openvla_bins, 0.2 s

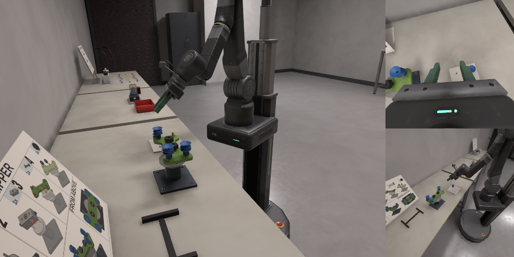R -140 -83 1011, -63 75 17, -15 -34 93, 50. Base. Camera 1323, -5 -94 -35

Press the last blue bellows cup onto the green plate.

117 134 164 130 145 134 115 128 128 128
